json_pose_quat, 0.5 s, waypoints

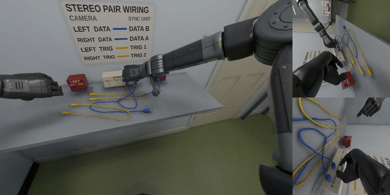R 633 -62 89, 77 2 -64, 0 100 3, 8, tips 16 30 123, 16 63 125, 7 45 64, -10 42 57, -22 42 52. L 513 236 133, 71 0 -70, -1 100 -1, 10, tips 15 -29 124, 15 -65 125, 6 -44 74, -10 -40 66, -22 -39 60. Base. Camera 129 -20 396, 73 -20 -65, -24 -97 3
{"right": {"position": [0.633, -0.062, 0.089], "rotation": [0.425, 0.008, 0.905, 0.013], "gripper": 0.008, "thumb": [0.016, 0.030, 0.123], "index": [0.016, 0.063, 0.125], "middle": [0.007, 0.045, 0.064], "ring": [-0.010, 0.042, 0.057], "little": [-0.022, 0.042, 0.052]}, "left": {"position": [0.513, 0.236, 0.133], "rotation": [0.384, -0.004, 0.923, -0.002], "gripper": 0.010, "thumb": [0.015, -0.029, 0.124], "index": [0.015, -0.065, 0.125], "middle": [0.006, -0.044, 0.074], "ring": [-0.010, -0.040, 0.066], "little": [-0.022, -0.039, 0.060]}, "base": [0.000, 0.000, 0.000]}

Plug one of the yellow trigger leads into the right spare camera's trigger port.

{"right": {"position": [0.616, -0.130, 0.099], "rotation": [0.426, 0.007, 0.905, 0.014], "gripper": 0.010, "thumb": [0.015, 0.029, 0.124], "middle": [0.006, 0.044, 0.074], "ring": [-0.010, 0.040, 0.065], "little": [-0.021, 0.040, 0.057]}, "left": {"position": [0.512, 0.235, 0.133], "gripper": 0.011, "index": [0.015, -0.065, 0.126], "middle": [0.006, -0.043, 0.075], "little": [-0.021, -0.039, 0.060]}}
